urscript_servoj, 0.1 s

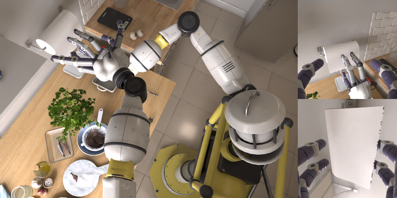R joints 107 32 -124 100 -18 -79 -57, 1012 -280 280, 94 -9 34, 33 -4 -94, 106, tips 29 -66 235, 29 66 234, -29 66 234, -29 -66 234. L joints 128 14 -101 96 -134 47 -3, 837 -181 496, 85 -50 -17, -50 -86 0, 202, tips 29 159 208, 29 -164 206, -29 -80 235, -29 80 235. Torso joints 523. Camera 462 322 1295, 4 -40 -91, -93 -35 11
servoj([1.8687, 0.5625, -2.1688, 1.7384, -0.3078, -1.3735, -0.9886]) # right
rq_move(120) # right
set_thumb([0.029, -0.066, 0.235]) # right
set_index([0.029, 0.066, 0.234]) # right
set_middle([-0.029, 0.066, 0.234]) # right
set_ring([-0.029, -0.066, 0.234]) # right
servoj([2.2409, 0.2377, -1.7616, 1.6827, -2.3312, 0.8280, -0.0592]) # left
rq_move(0) # left
set_thumb([0.029, 0.159, 0.208]) # left
set_index([0.029, -0.164, 0.206]) # left
set_middle([-0.029, -0.080, 0.235]) # left
set_ring([-0.029, 0.080, 0.235]) # left
set_torso([0.523])

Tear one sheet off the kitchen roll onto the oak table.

servoj([1.8646, 0.5631, -2.1691, 1.7426, -0.3115, -1.3806, -0.9885]) # right
rq_move(132) # right
set_thumb([0.029, -0.061, 0.235]) # right
set_index([0.029, 0.061, 0.234]) # right
set_middle([-0.029, 0.061, 0.234]) # right
set_ring([-0.029, -0.061, 0.234]) # right
set_index([0.029, -0.163, 0.206]) # left
set_middle([-0.029, -0.081, 0.235]) # left
set_ring([-0.029, 0.081, 0.235]) # left
